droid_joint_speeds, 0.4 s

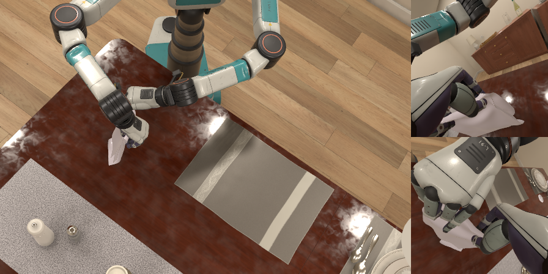R joints 99 52 -88 78 103 -85 -53, 577 -308 177, -7 -36 -93, 19 91 -37, 0, tips 15 35 122, 21 52 120, 4 50 124, -13 48 120, -28 50 106. L joints 89 -1 -86 71 120 -44 -46, 472 -292 179, -8 -36 -93, 19 91 -37, 1, tips 14 -36 122, 21 -52 120, 4 -51 123, -13 -48 119, -28 -75 108. Torso joints 320. Camera 1191 -333 1557, -38 18 -91, 17 98 12

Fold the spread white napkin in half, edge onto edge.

[-0.01, -0.04, 0.01, 0.01, -0.01, 0.02, 0.04, 1.00, 0.000, 0.000, 0.000, 0.000, 0.000, 0.000, 0.000, 0.000, 0.000, 0.000, 0.000, 0.000, 0.000, 0.000, 0.000, 0.00, 0.07, 0.00, 0.07, -0.02, 0.00, 0.02, 1.00, 0.000, 0.000, 0.000, 0.000, 0.000, 0.000, 0.000, 0.000, 0.000, 0.000, 0.000, 0.000, 0.000, 0.000, 0.000, 0.000]
